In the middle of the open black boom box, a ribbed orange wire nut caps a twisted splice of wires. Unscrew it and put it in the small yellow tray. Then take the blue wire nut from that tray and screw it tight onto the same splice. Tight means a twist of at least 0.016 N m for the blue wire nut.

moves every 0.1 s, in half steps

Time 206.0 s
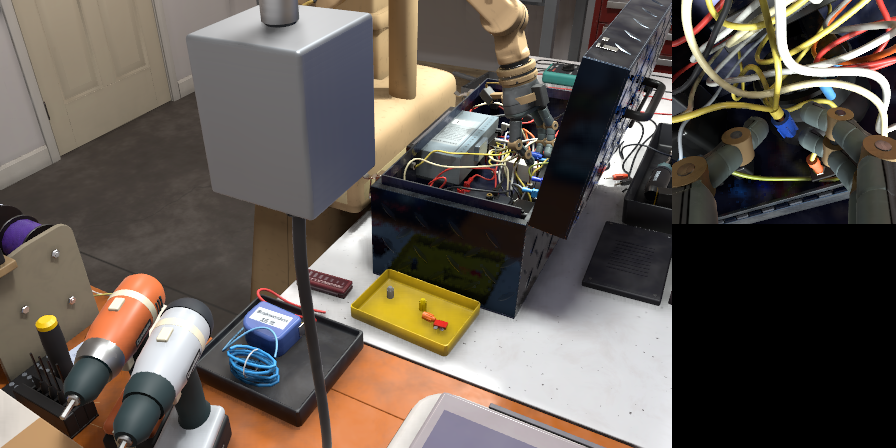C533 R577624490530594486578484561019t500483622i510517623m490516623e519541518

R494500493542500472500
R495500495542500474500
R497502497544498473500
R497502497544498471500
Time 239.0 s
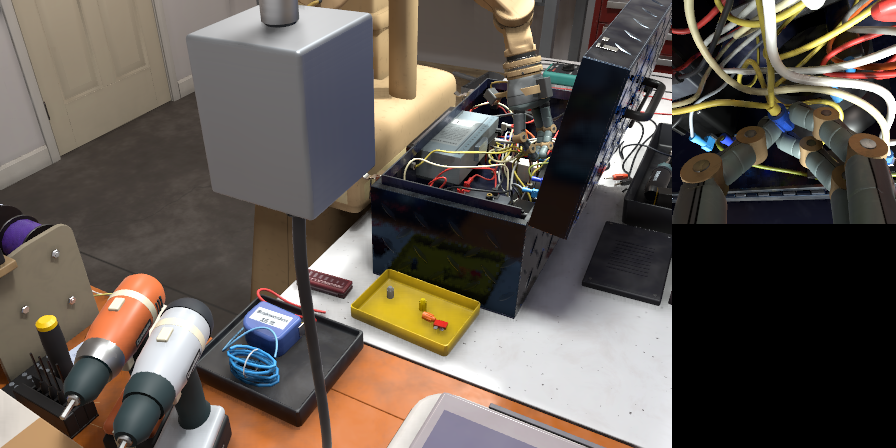C533 R577624491517591462580510559000t500491622i510509623m490501622e523543524

R498498499
hold
hold
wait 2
R496500499
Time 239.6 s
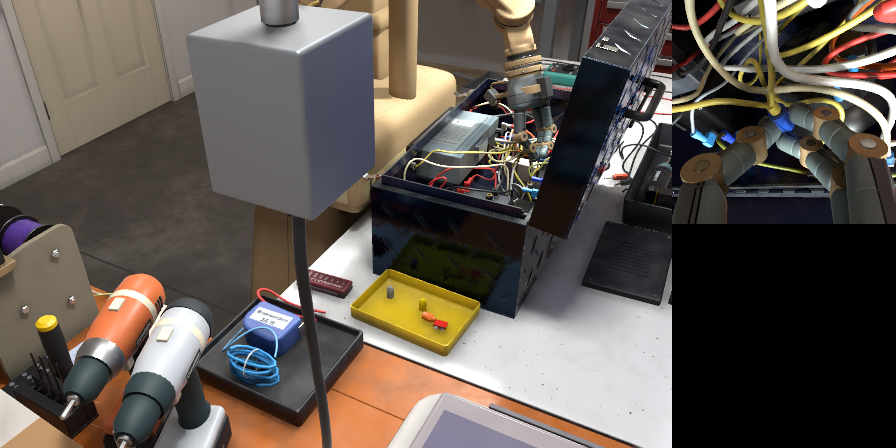C533 R577624491517590461580511559000t500491622i510509623m490501622e523543524

hold
hold
hold
Rt500502499i500498499
Rt500499500i500499500
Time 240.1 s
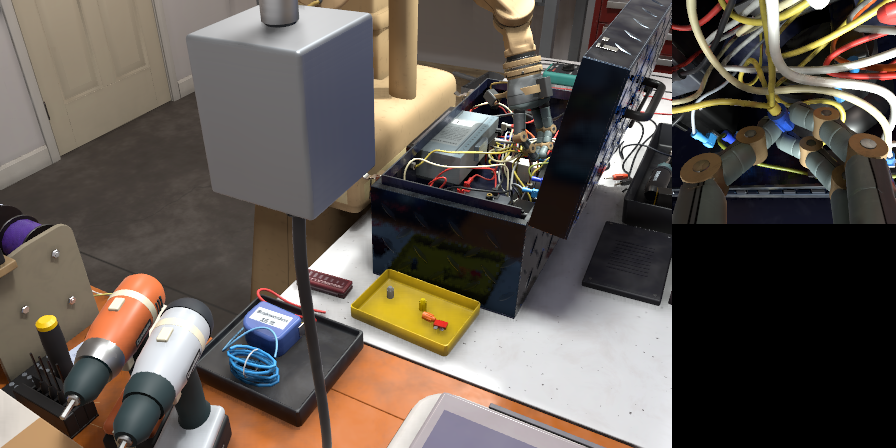C533 R577624490517590461580511559000t500491622i510509623m490501622e523543524

Ri500501500m500501500
Rt500498500i500502500m500502500
Rt500498500i500503500m500503500
Rt500497500i500503500m500504500
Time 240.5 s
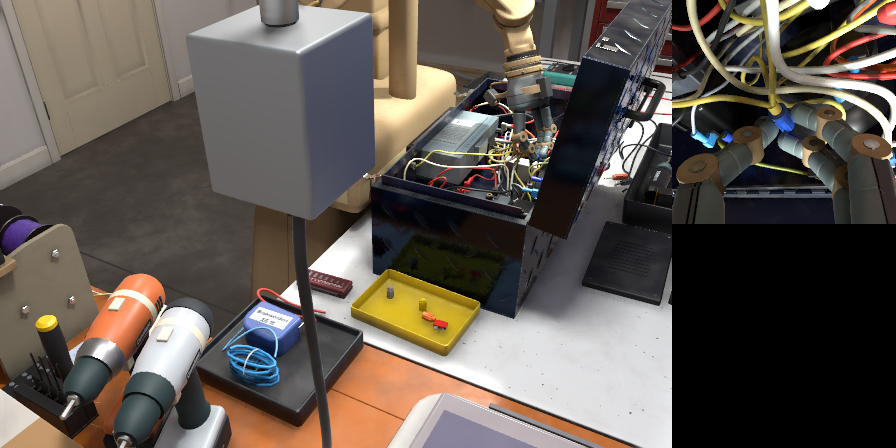C533 R577624490517590461580511559004t500489622i510511623m490503622e523543524

Rt500493500i500507500m500512501
Rt500495500i500505500m500512501
Ri500503500m500510501
Rm500506501
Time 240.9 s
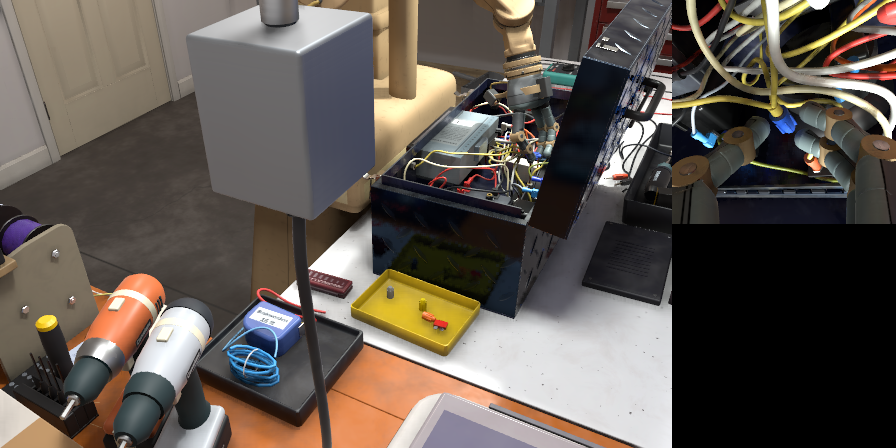C533 R577624490517590461580511559017t500484623i510516623m490514623e523543524

hold
hold
R496500499509500495500
R493502498527500484500
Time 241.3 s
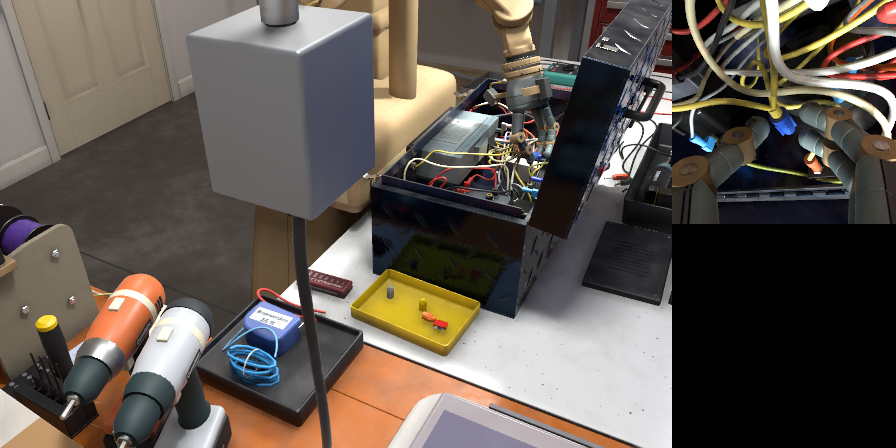C533 R577624491520592466580505560018t500484623i510516623m490516623e523543524

R492500494539498475500
R492498492542498472500
R494500493544500471500
R495502495544500473500
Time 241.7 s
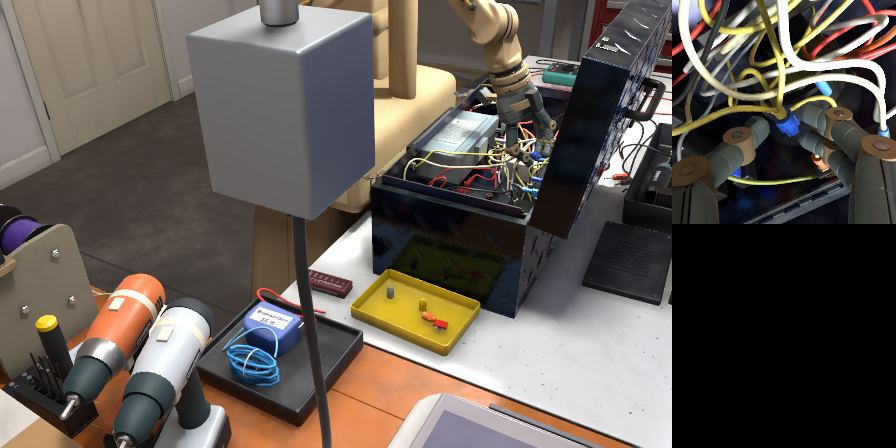C533 R576625490538592496577470556018t500484623i510516623m490516623e517540515

R496500495542498472500
R496500495541498470500
R497502497542498472500
R497502497542498472500
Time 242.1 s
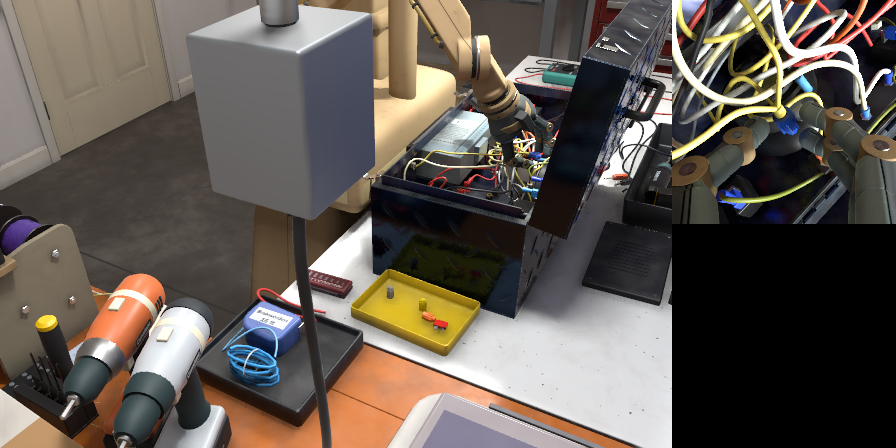C533 R576625489556579524567439542018t500484623i510516623m490516623e514545505

R497502497541498470500
R497504497543498469500
R495504495542498472500
R495504495542498472500
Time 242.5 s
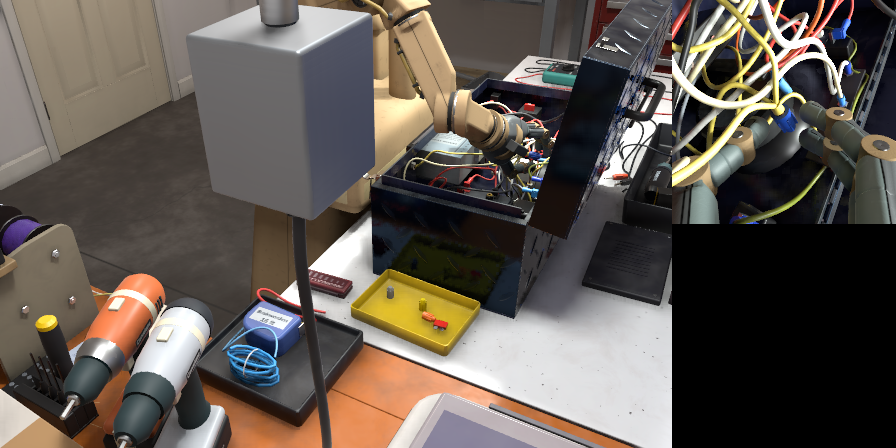C533 R576625489570554547551416519018t500484623i510516623m490516623e512556494

R496504499533500478500
R496502501516500489500
hold
hold
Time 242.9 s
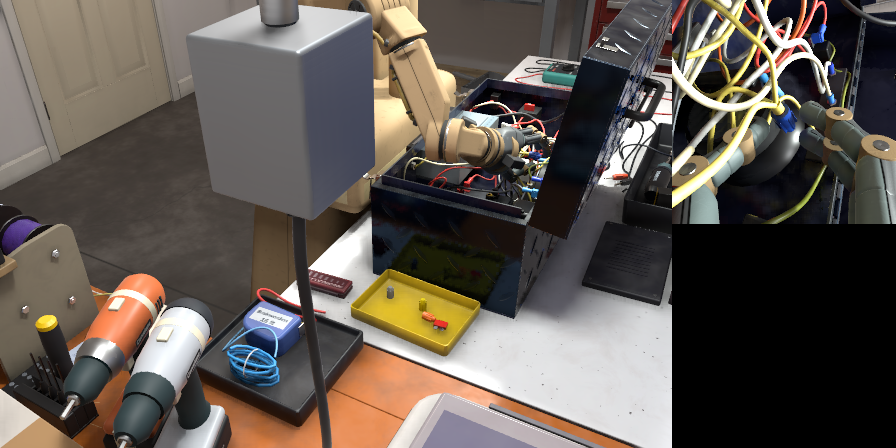C533 R576625489573543552545411510018t500484623i510516623m490516623e512564491

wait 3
R498500501
hold
hold
R498498501t500504500i500496500m500497500
Rt500506500i500494500m500495500
R499498502m500495500
Rt500506500i500494500m500494500
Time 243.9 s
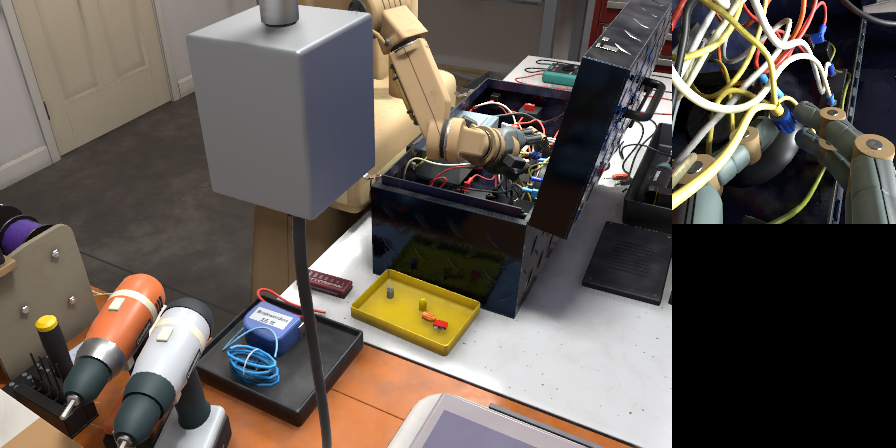C533 R576625489573543552545411510010t500488623i510512624m490512623e512563491

Rt500506500i500494500m500494500
R498498499t500506500i500494500m500494500
Rt500501499i500499499m500494499
R498500499498500501500m500494500
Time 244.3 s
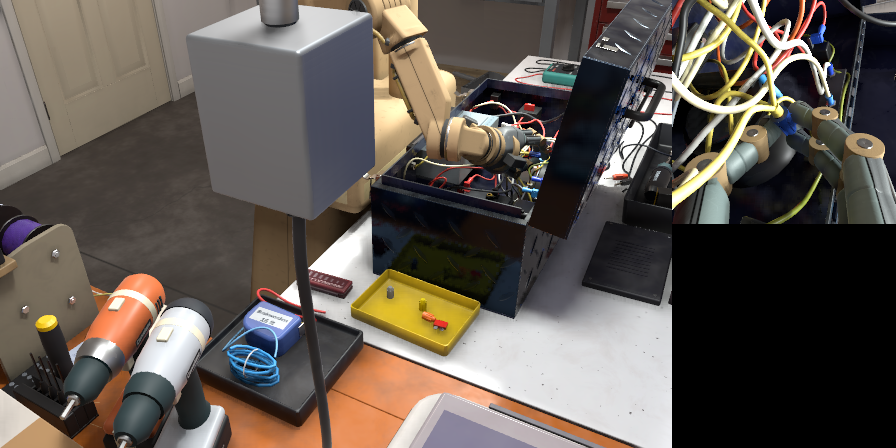C533 R576625489573543552545411510002t500492623i510509625m490507624e512563491

R498498501488502508500m500494500
R499496502477502515500m500494499
R499494502472500518500t500504499i500497499m500497498
R499494502471500521500t500509496i500493497m500495496
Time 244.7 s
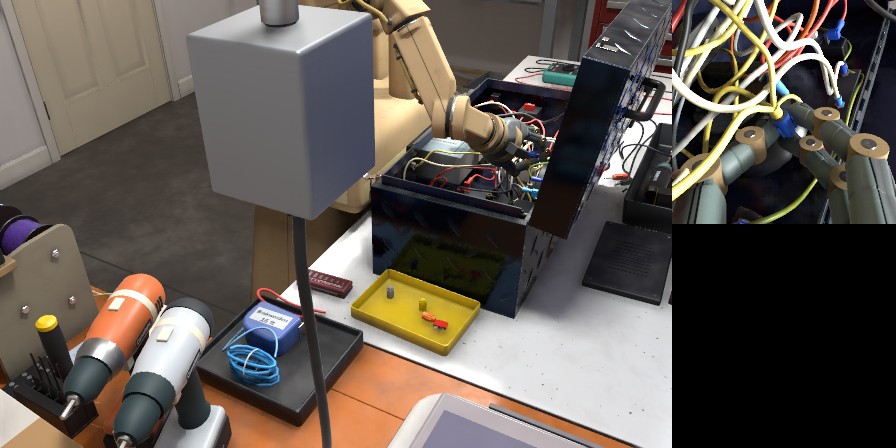C533 R577625489569557544553418522000t500491622i510509623m490501623e513556495

R499494502471502521500
R499496502470502519500
R499496502470500519500i500497499
R497496503472500520500
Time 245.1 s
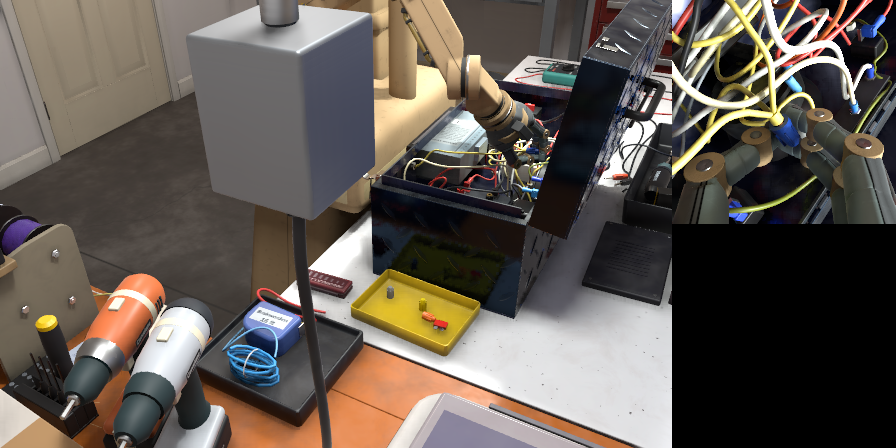C533 R577625490560575529564434539000t500496620i510504621m490501622e514547502

R497496503472500520500t500505498m500495498
R499496502470500519500i500497499
R499496502470502519500
R499496502470502519500t500506498
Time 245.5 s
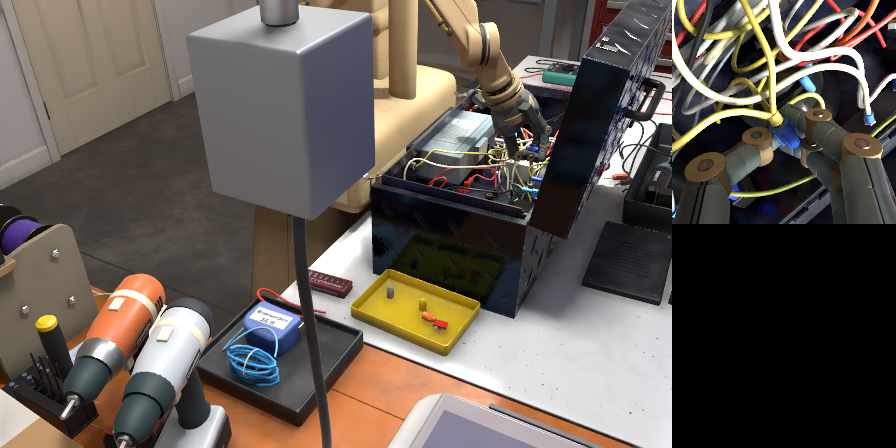C533 R577624490548587510573454551000t500496620i510503621m490501622e515542510

R499498504471500521500t500506497i500497499m500494498
R499498504472500520500
R499498502472502518500t500507497i500496499m500493497
R499498502470502519500
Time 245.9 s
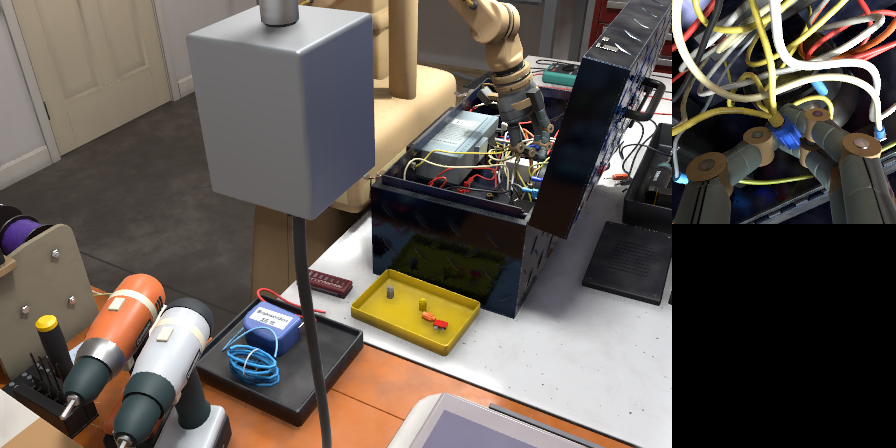C533 R577624490535593490578478558000t500497620i510503621m490501622e518540516

R501498504470502519500t500507496i500495498
R501498502470502519500t500508496
R499500502470502519500i500495498
R499498502472502518500m500493496
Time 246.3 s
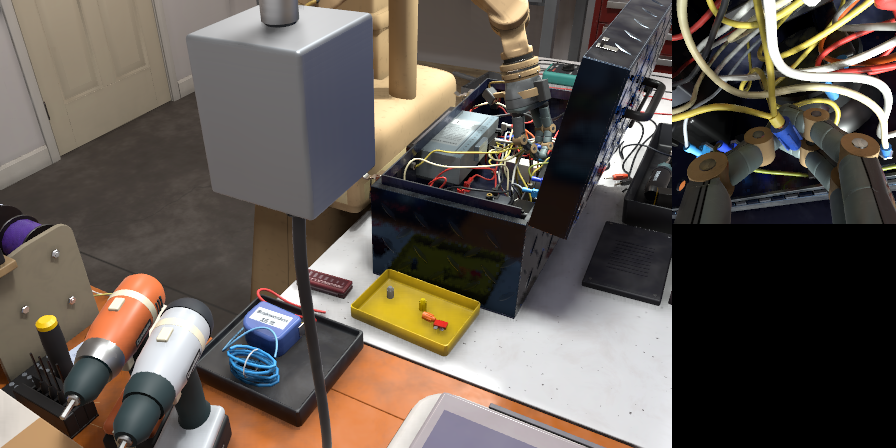C533 R577624491521592468580502560000t500497620i510503621m490501622e522542522

R498498501482500511500
hold
hold
hold
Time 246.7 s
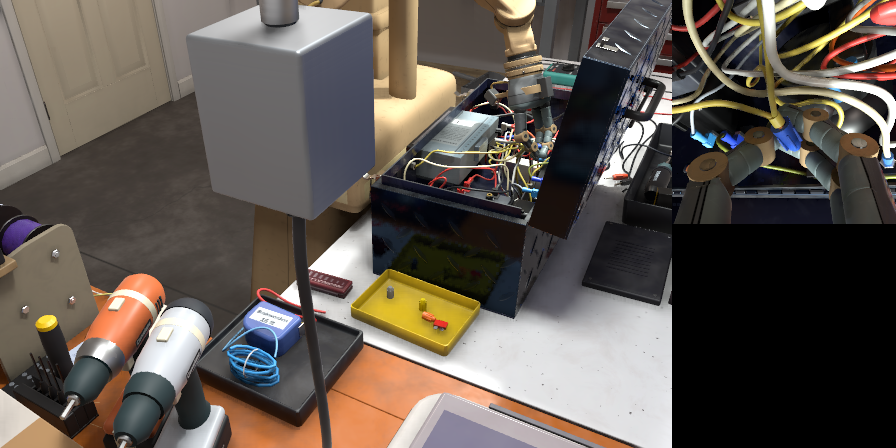C533 R577624491517590461580511559000t500497620i510502621m490501622e524543524

hold
hold
R495498497
hold
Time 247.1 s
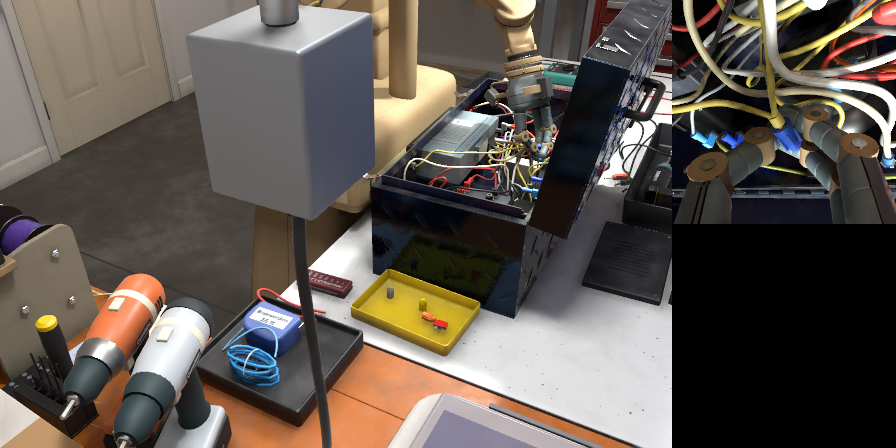C533 R577624490517590461580511559000t500497620i510502621m490501622e523543524

Rt500508496
R498500501i500495498m500493497
Rt500509495m500492496
Rt500506496i500496498m500495497
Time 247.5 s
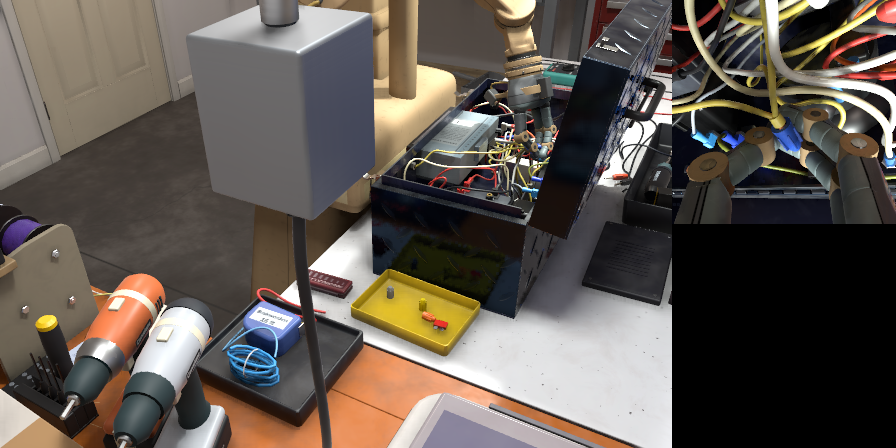C533 R577624490517590461580511559000t500497620i510502622m490501622e524543524

Rt500497499i500504500m500503499
Rt500487501i500512501m500514501
Rt500485502i500515502m500517501
Rt500487502
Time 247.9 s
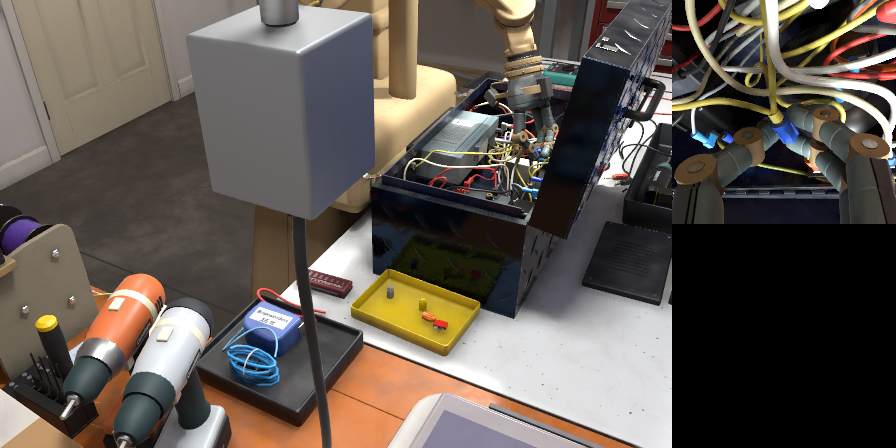C533 R577624490517590461580511559008t500488621i510511622m490510622e524543524

Rm500508501
hold
hold
hold
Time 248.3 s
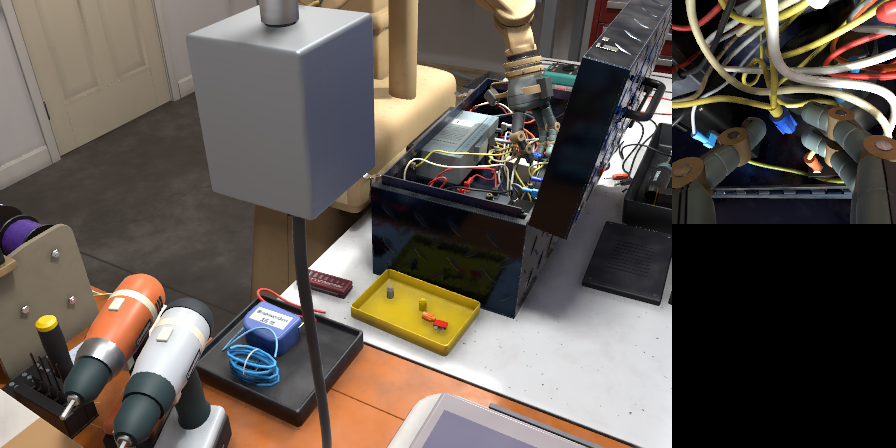C533 R577624490517591461580511559022t500481622i510517623m490517623e524543524

hold
R495500497518500489500
R493500496535500478500
R492498494542500472500
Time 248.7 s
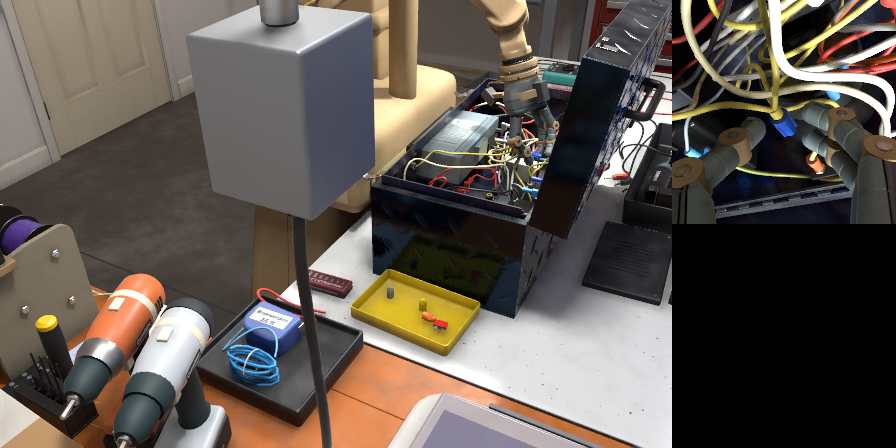C533 R577624490526594477580492560023t500481622i510518623m490518623e521541521

R492500494542498472500
R494500493542498472500
R496500495544498471500
R495502497544498471500
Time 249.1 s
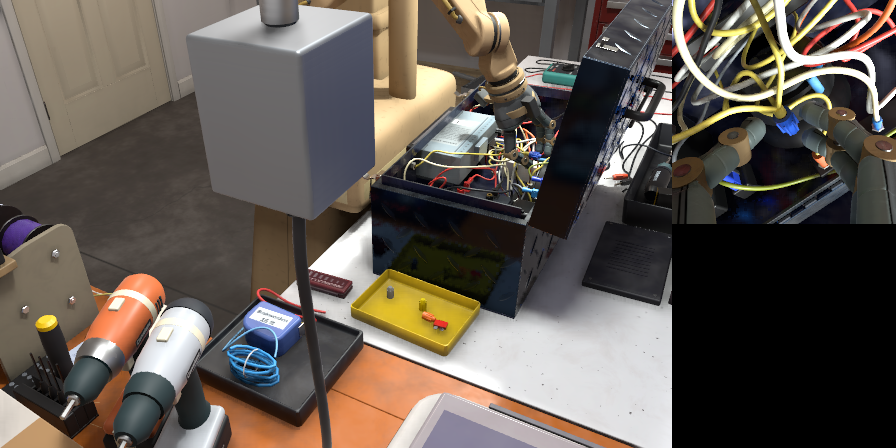C533 R576625490545589507574458552023t500481622i510518623m490518623e516541512

R497502497542498472500
R496502495542498472500
R496502495541498470500
R497502497541498470500
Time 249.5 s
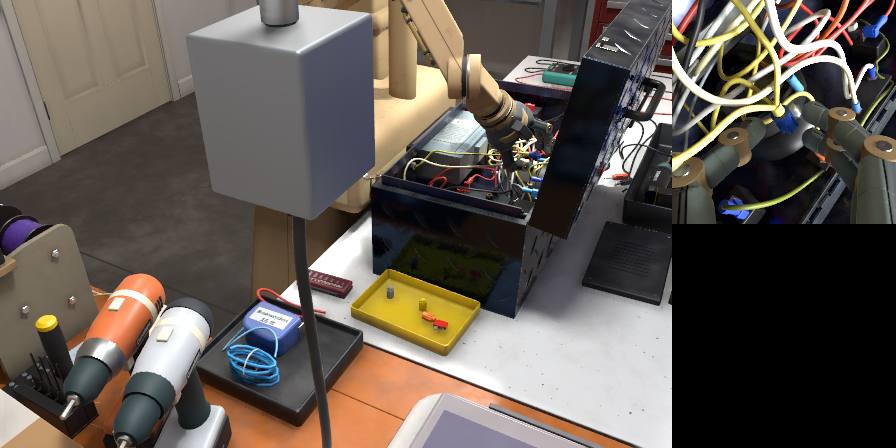C533 R576625489562571534562429535023t500481622i510518623m490518623e513548501

R495504497542498472500
R495504497542498472500
R495504497540500472500
R496502499524500483500
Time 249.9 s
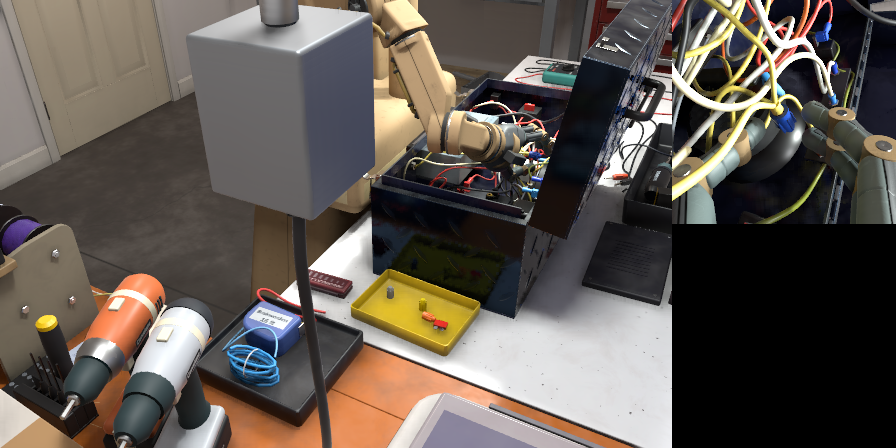C533 R576625489573545551546412511023t500481622i510518623m490518623e512561492

hold
R498500501502500499500
hold
hold
hold
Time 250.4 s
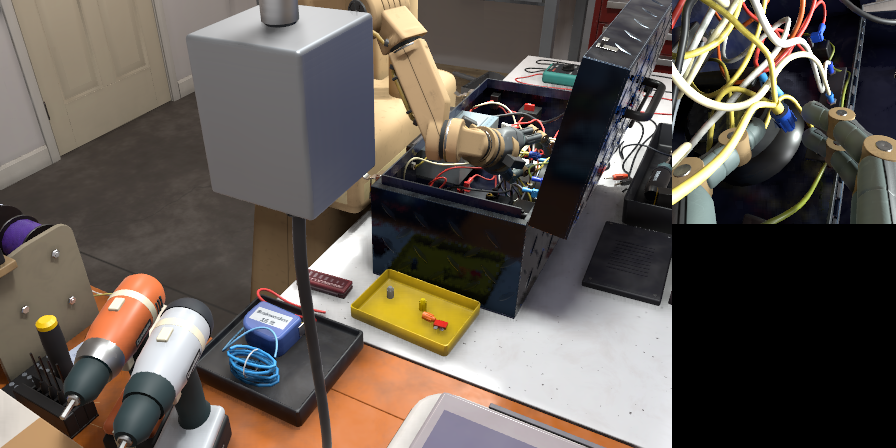C533 R576625489574543552545411510023t500481622i510518623m490518623e512564491

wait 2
Rt500505500i500494500m500495500
hold
Rm500494500
Rt500505500i500494500m500494500
Rt500505500i500494500m500494500
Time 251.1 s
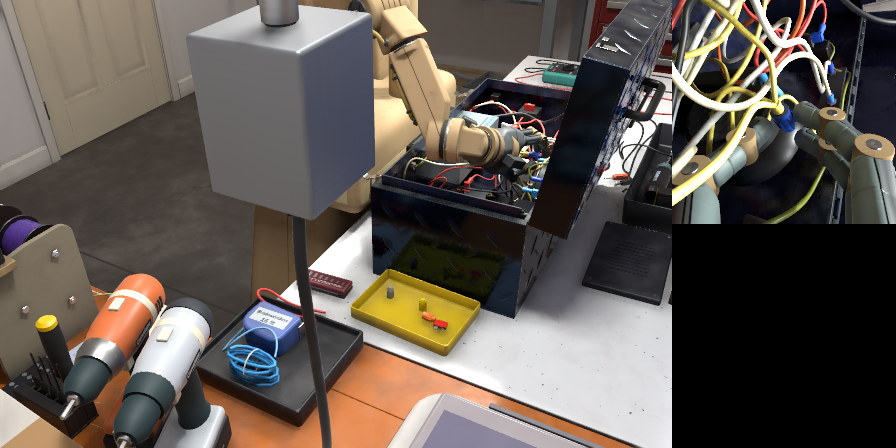C533 R576625489574543552545411510012t500486622i510512623m490512623e512563491

Ri500494500m500494500
Rt500505500i500494499m500494499
Rt500499500i500499499m500494499
Rt500499500m500494500
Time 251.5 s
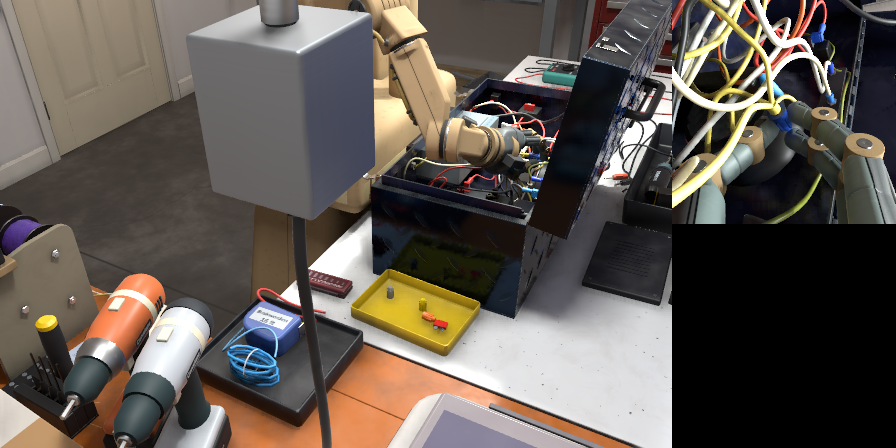C533 R576625489574543552545411510004t500489623i510508624m490505623e512563491

hold
Rm500495500
Rt500504499i500497499m500499499
Rt500507498i500495499m500497498
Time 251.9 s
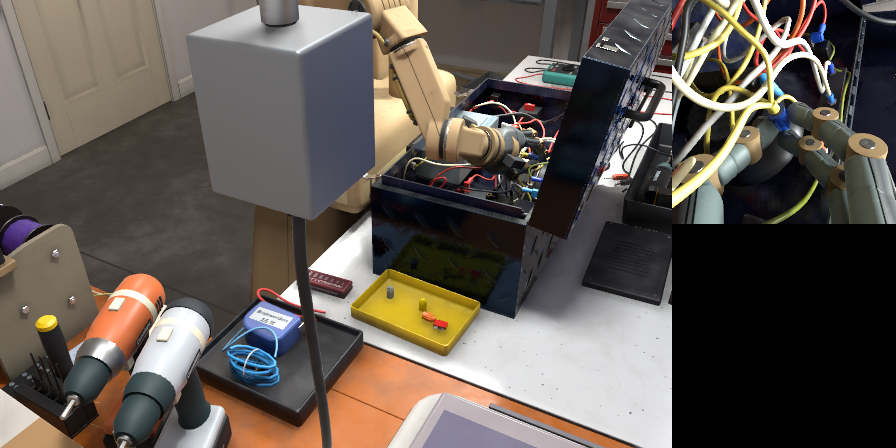C533 R576625489574543552545411510003t500488623i510508623m490501623e512563491

Rt500506498
Rm500499499
Rt500504498i500495498
Rm500499500
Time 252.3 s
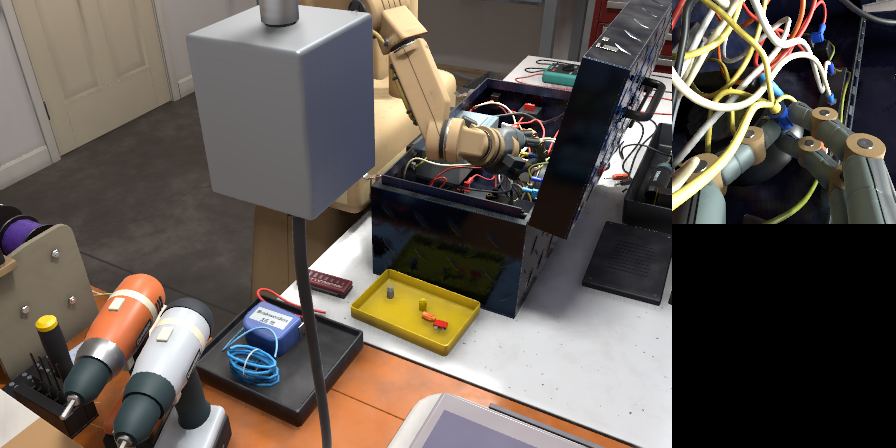C533 R576625489574543552545411510000t500491622i510508624m490500622e512563491

R496496501490500507500i500494498
R499496502477500515500
R499494502472500518500t500505498m500498499
R499494502470502519500
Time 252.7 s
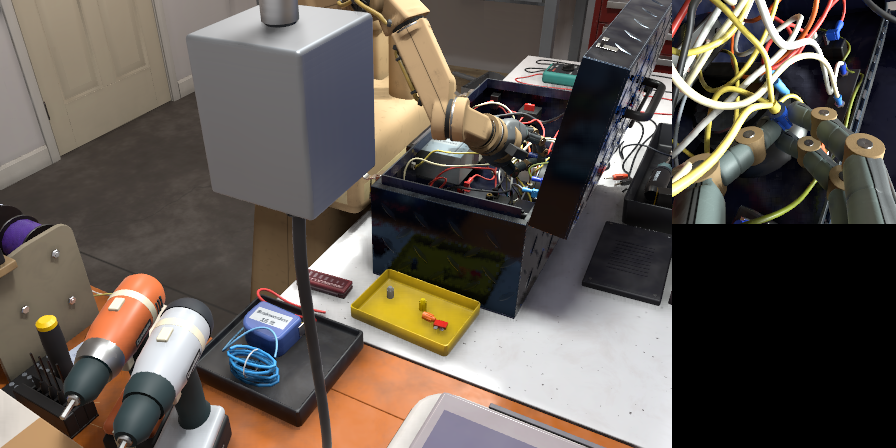C533 R576625489569556545553418521000t500491622i510508624m490500622e512556494

R499496502470502519500
R499496502472500520500
R499494502472500520500t500505498i500494497
R499496502470500519500
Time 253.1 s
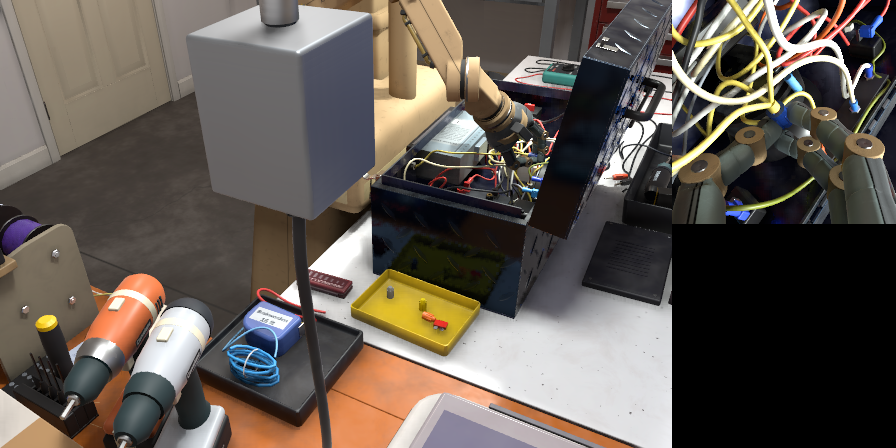C533 R576625489560574530564433538000t500491622i510508624m490499622e513548501

R499496502470500519500i500494497m500498499
R499496504470502519500
R499496504470502519500
R499496504471500521500
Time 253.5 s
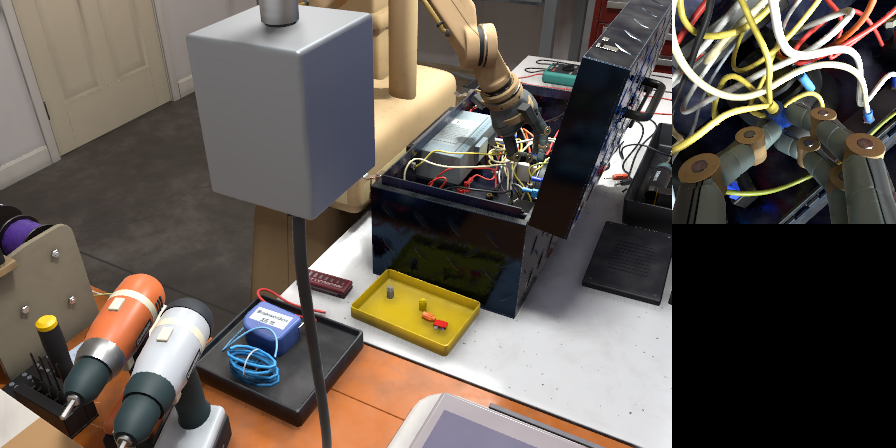C533 R576624490549587511573453550000t500491622i510507623m490499622e515542509

R499498502472500520500
R499498502472502518500
R499498504470502519500
R499498504470502519500
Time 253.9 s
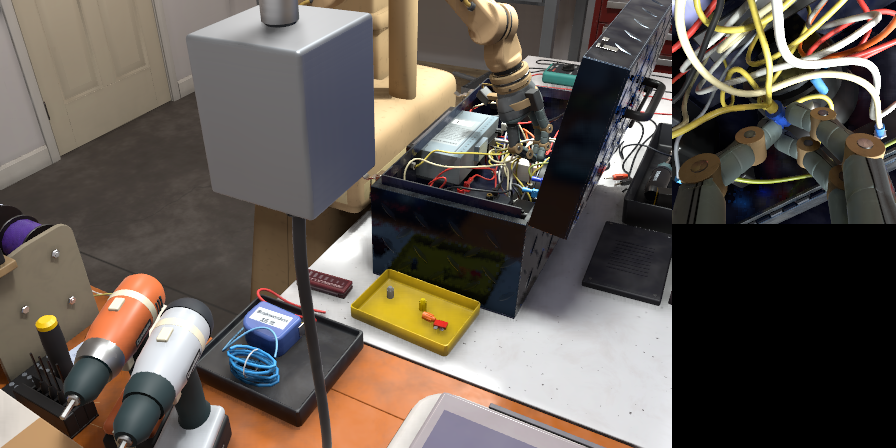C533 R577624490535593490578477558000t500491622i510507623m490499622e517540516

R499498502470502519500
R499498502471502521500
R501498502471502521500
R501500502472502518500
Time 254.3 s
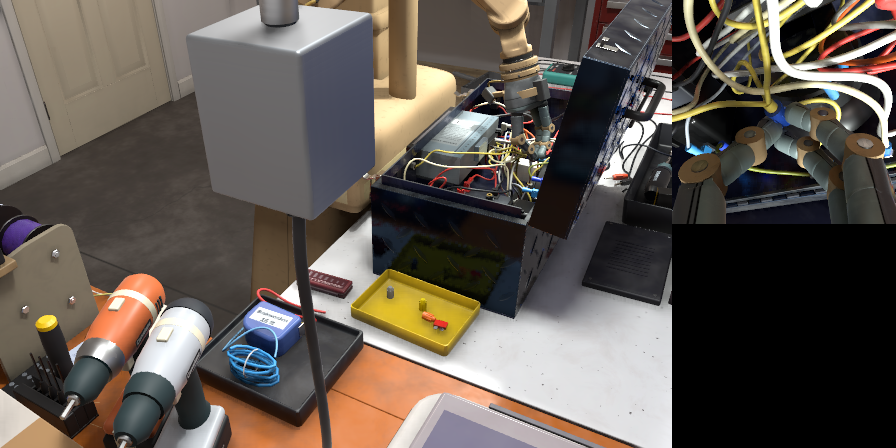C533 R577624491521593469580502560000t500492622i510507623m490499622e522542522

R498500501480500512500
R498498499
R498498499498500501500t500505498
hold
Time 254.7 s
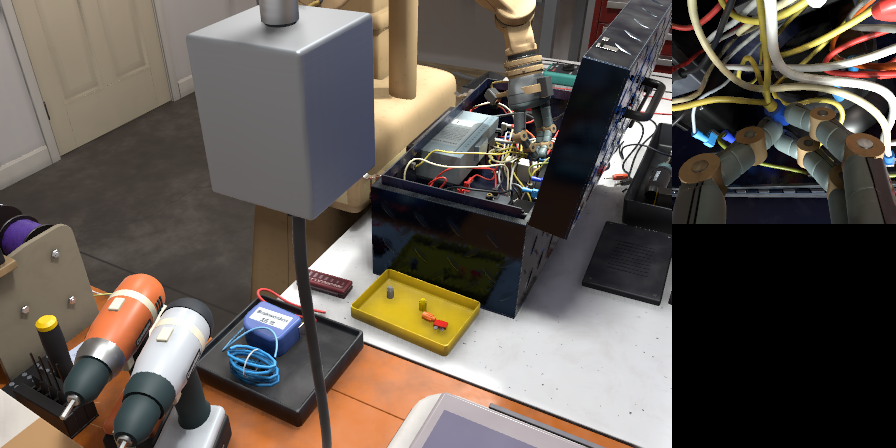C533 R577624491516590461580511559000t500492622i510507623m490499622e524543524

hold
Ri500496499
Rt500502499i500498499m500499499
Rt500499500i500501500m500501500
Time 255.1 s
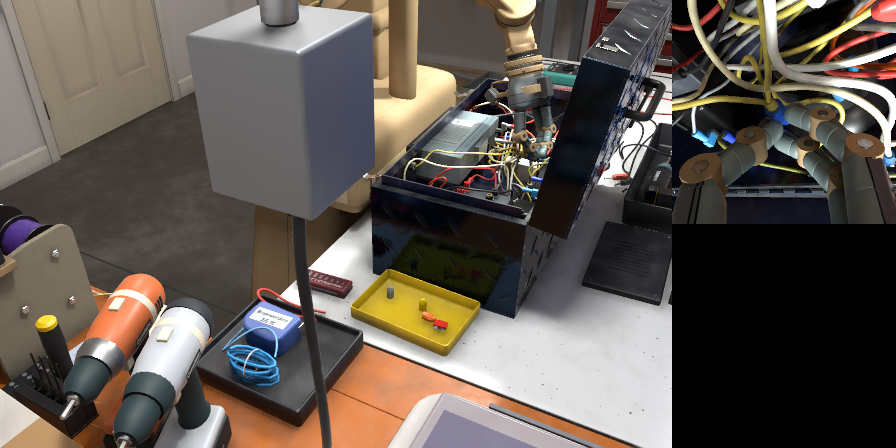C533 R577624491516590461580511559000t500492622i510507623m490499622e524543524

hold
Rt500498500i500502500m500502500
Rt500497500i500503500m500503500
Rt500495500i500505500m500506500
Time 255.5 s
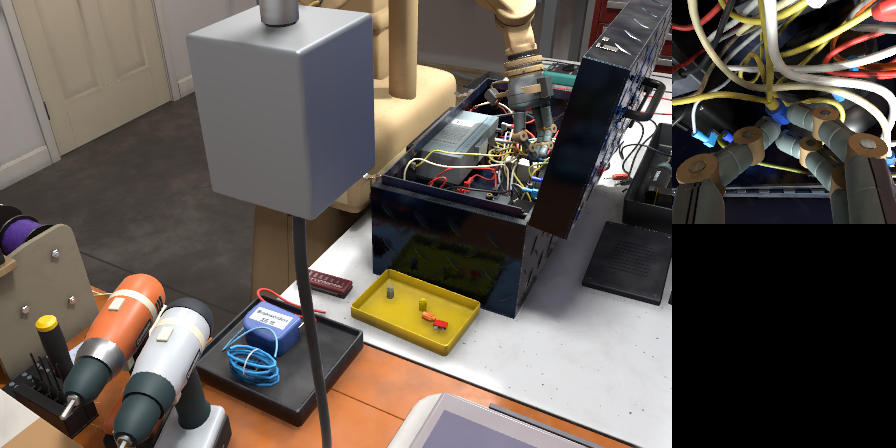C533 R577624491516590461580511559001t500490622i510509623m490501622e524543524

Rt500493500i500507500m500514501
Rt500495500
Rm500510501
hold
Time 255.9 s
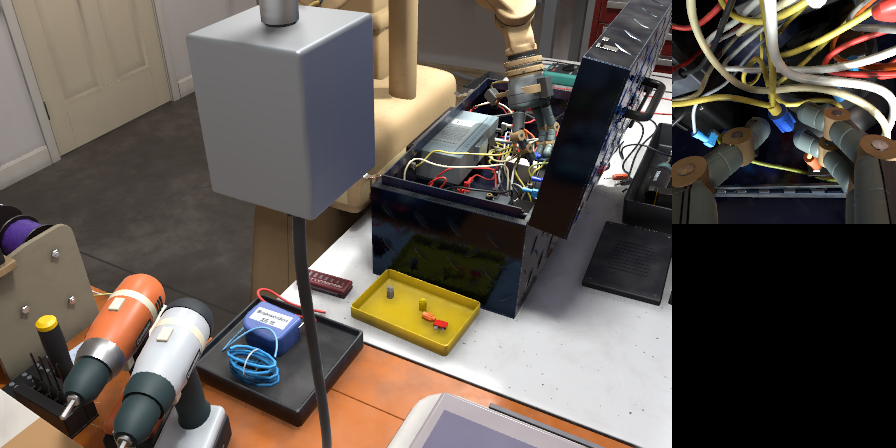C533 R577624491516590461580511559016t500484622i510515623m490513623e524543524

hold
hold
R493500498518500489500m500501500
R491502496537498477500
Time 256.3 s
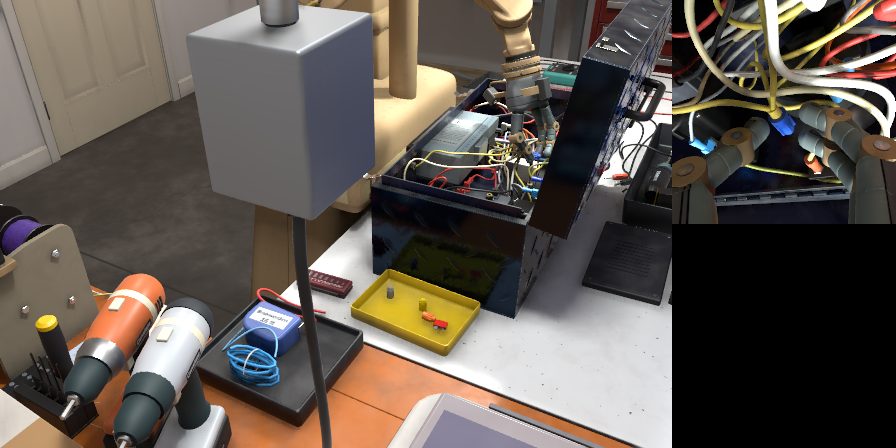C533 R577624491521593469580501560018t500484622i510516623m490516623e522543523

R492500494542498472500
R494500493542500472500
R494500493542500472500
R496500495542498472500
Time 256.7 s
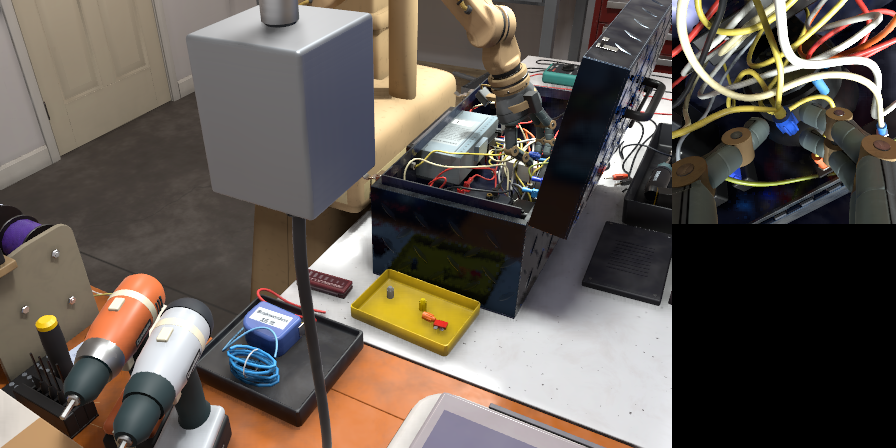C533 R576624490540591499577467555019t500483622i510516623m490516623e517540514

R496502495544498471500
R497502497543498469500
R497502497541498470500
R496502495542498472500
